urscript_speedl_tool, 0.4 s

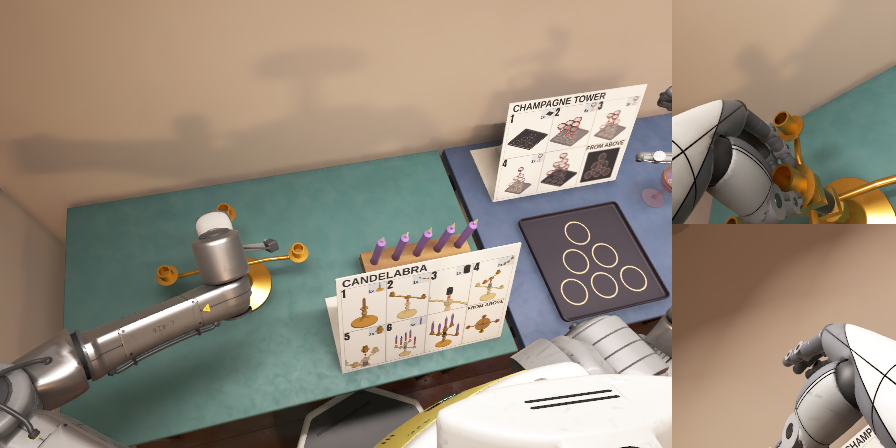R 596 564 494, -86 11 49, 44 -30 85, 104, tips 9 -10 133, 25 112 135, 7 113 135, -11 113 131. L -169 871 378, -1 100 -1, 40 -1 -92, 21, tips 15 -31 134, 25 -69 134, 6 -68 135, -11 -44 67. Base. Camera 1123, 6 89 45, 100 -7 0

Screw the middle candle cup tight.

speedl(in_tool([0.001, -0.001, 0.002, 0.00, 0.00, 0.00]), a=5) # right
rq_move(0) # right
set_thumb([0.000, 0.000, 0.000]) # right
set_index([0.000, 0.000, 0.000]) # right
set_middle([0.000, 0.000, 0.000]) # right
set_ring([0.000, 0.000, 0.000]) # right
speedl(in_tool([-0.002, -0.001, 0.000, 0.00, -0.02, 1.67]), a=5) # left
rq_move(242) # left
set_thumb([-0.003, 0.002, 0.001]) # left
set_index([0.001, 0.003, 0.001]) # left
set_middle([0.000, 0.000, 0.000]) # left
set_ring([0.000, -0.003, -0.009]) # left
set_base([0.000, 0.000, 0.000])
